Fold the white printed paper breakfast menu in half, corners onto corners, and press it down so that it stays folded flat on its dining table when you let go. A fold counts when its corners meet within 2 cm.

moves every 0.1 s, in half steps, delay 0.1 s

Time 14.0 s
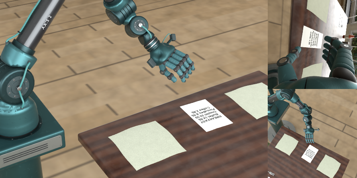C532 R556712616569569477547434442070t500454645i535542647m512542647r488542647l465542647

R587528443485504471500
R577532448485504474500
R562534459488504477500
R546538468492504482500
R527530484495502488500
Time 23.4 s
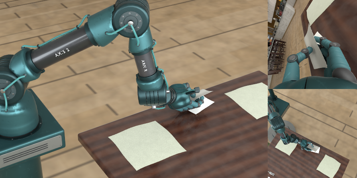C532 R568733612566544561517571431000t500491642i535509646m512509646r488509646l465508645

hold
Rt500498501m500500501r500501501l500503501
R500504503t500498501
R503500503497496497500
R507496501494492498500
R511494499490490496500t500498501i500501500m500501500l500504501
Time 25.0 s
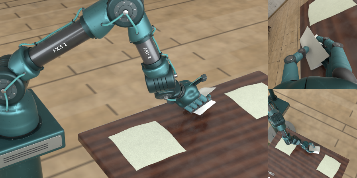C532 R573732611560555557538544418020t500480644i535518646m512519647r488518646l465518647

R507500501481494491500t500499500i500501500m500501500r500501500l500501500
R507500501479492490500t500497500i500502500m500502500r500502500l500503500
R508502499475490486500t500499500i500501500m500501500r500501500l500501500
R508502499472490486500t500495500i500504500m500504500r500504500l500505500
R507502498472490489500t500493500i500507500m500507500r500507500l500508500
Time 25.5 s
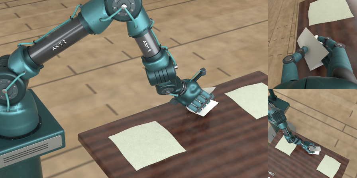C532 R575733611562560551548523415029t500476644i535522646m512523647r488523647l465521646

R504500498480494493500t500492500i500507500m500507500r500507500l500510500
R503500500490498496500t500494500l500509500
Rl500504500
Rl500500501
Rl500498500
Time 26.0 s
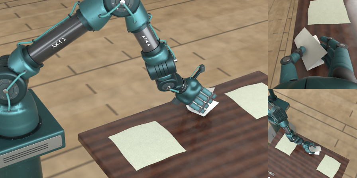C532 R576733611563563546551511415044t500468645i535530646m512530647r488530647l465532647

Rl500498500
hold
R501500498498496499500t500498500i500502500m500502500r500502500l500502500
R507498495496486499500t500497500i500503500m500503500r500503500
R513498490494476498500t500498500i500502500m500502500r500502500
R516498487493470496500t500495500i500505500m500504500r500504500l500504500
R515498489490470494500t500498500i500502500m500502500r500502500l500502500
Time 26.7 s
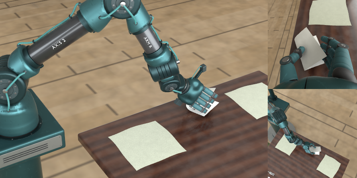C532 R577733610559563550559508420048t500466644i535532646m512532647r488532647l465532646

R515496492485474493500t500495500i500505500m500505500r500505500l500505500
R512498492484478491500t500498500i500501500m500502500r500502500l500502500
R511498494481484489500t500495500i500504500m500504500r500504500l500504500
R508500497479488487500t500494500i500505500m500505500r500505500l500505500
R503498503478490486500t500494500i500505500
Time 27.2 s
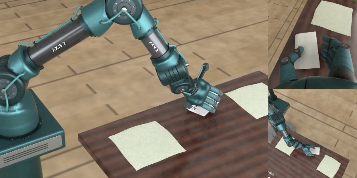C532 R581732608553566553575494434055t500463644i535536646m512536647r488536647l465536646

R500500503477494483500
R498498506477498483500
R498500506479500487500
R499500504487500491500
hold
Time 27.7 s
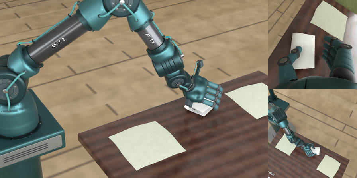C532 R581732609559568543576472441065t500458644i535540646m512540647r488540647l465540646

hold
R500500500
hold
R500500500495500496500t500497500i500503500m500503500r500503500l500503500
R500500503488502490500
R496500507479502482500i500502500m500502500r500502500l500502500
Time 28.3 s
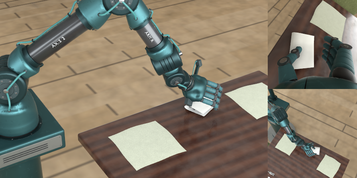C532 R581732609561568541575467442066t500457644i535541646m512541647r488541647l465541646

R494500510471504478500
R491502511468504475500t500499500
R491502511470506474500
R488504511470506474500
R487502512470508474500
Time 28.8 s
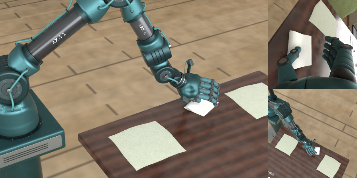C532 R580732610574563524565442451069t500455644i535543646m512543647r488543647l465543646

R487500512469508471500
R487502512469508471500
R490504512473506474500
R492504509480504477500
R493504505487502484500t500496500
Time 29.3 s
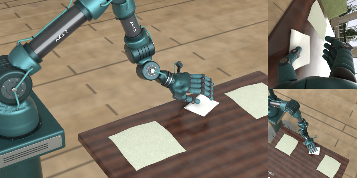C532 R577732613588547506546418465067t500458644i535543646m512543647r488543647l465543646

Rt500495500
hold
Rt500494500
Rt500493500
R500502500
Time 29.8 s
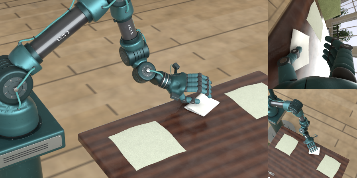C532 R576732614591541503540414470066t500458644i535543646m512543647r488543647l465543646

R500490500t500492500
R502472501t500492500
R504454501t500495500
R507450514t500501500
R506470542t500503500
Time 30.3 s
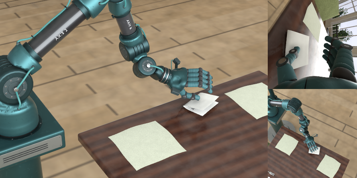C532 R576725614591541503540414470073t500451644i535543646m512543647r488543647l465543646

R509498560
R515524553
R518536531
R512536513
R506534505
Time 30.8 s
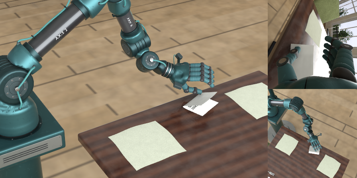C532 R580728625591541503540414470071t500454644i535543646m512543647r488543647l465543646

R503526500
R502520501
hold
R500504500
R500490497t500494501
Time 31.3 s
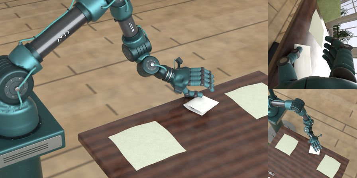C532 R580732626591541503540414469065t500459644i535543646m512543647r488543647l465543646

R497478495t500493501
R487468484t500495500
R475468468t500499500
R455482442
R442494429
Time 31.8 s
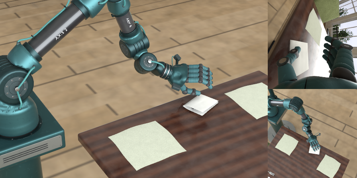C532 R576726621591541503540414470071t500454645i535543646m512543647r488543647l465543646

R449508440
R469516463
R486526480
R497526492
R500526497
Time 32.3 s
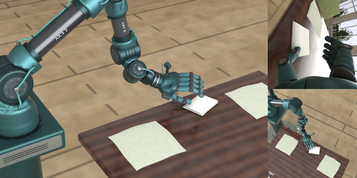C532 R567729610591541503540414470071t500454645i535543646m512543647r488543647l465543646

R500518500
R500512500
hold
Rt500494500
Rt500493500
Rt500492500
R501496498t500491500
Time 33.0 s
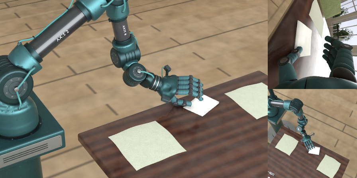C532 R567732610591541503540414469065t500460644i535543646m512543647r488543647l465543646

R501482498t500492500i500499500m500499500r500499500l500499500
R500464500502500501500t500489500i500502500m500502500r500502500l500502500
R496448502503500505500t500491500i500506500m500506500r500506500l500506500
R485436503508500512500t500492500i500509500m500509500r500509500l500509500
R471426506513500516500t500492500i500511500m500511500r500511500l500511500
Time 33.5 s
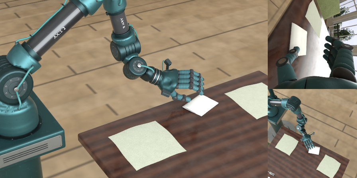C532 R567724610590544504542415468078t500449644i535546646m512546647r488546647l465546647

R454422510517500520500t500491500i500511500m500511500r500511500l500511500
R440426514517500523500t500489500i500511500m500512500r500512500l500512500
R429430515517500526500t500487500i500511500m500512500r500512500l500512500
R422436517519498527500t500488500i500512500m500511500r500511500l500510500
R426450515517498523500t500486499i500510500m500511499r500508500l500507500
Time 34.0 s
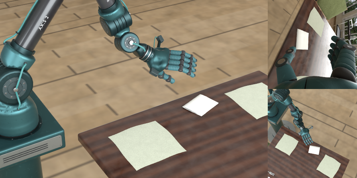C532 R552706613581558510557430457109t500436645i535563647m512564647r488564647l465564647

R434462515514500520500t500492501i500509500m500508500r500507500l500509500
R451476514510500513500m500505500r500506500
R467484508506500508500t500496500
R480492504503500505500r500501500
hold
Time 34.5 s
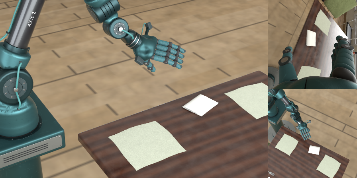C532 R539698616573567517565442450126t500426645i535574647m512574647r488575647l465575647

hold
hold
hold
hold
hold
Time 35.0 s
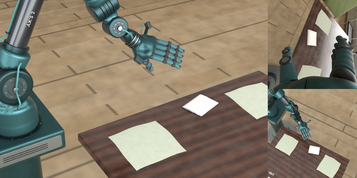C532 R538698616572567517565443450126t500424644i535574647m512574647r488574647l465574647

hold
hold
hold
hold
hold
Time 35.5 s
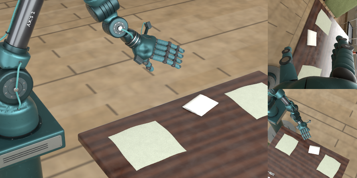C532 R538698616572567517565443450126t500424644i535574647m512574647r488574647l465574647

done
